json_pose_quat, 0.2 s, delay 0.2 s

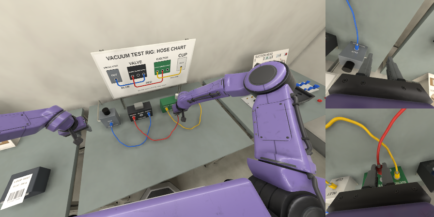R 574 -198 72, 30 3 -95, -10 99 0, 17. L 470 343 179, 29 10 -95, -34 94 0, 40. Base. Head -10 50. Camera 126 -14 697, 63 -11 -77, -18 -98 0
{"right": {"position": [0.574, -0.198, 0.072], "rotation": [0.155, -0.051, 0.987, 0.008], "gripper": 0.017}, "left": {"position": [0.470, 0.343, 0.179], "rotation": [0.153, -0.173, 0.973, 0.025], "gripper": 0.040}, "base": [0.000, 0.000, 0.000], "head": [-0.179, 0.880]}

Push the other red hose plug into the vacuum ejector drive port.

{"right": {"position": [0.588, -0.193, 0.059], "rotation": [0.158, -0.068, 0.985, 0.009], "gripper": 0.000}, "head": [-0.179, 0.878]}
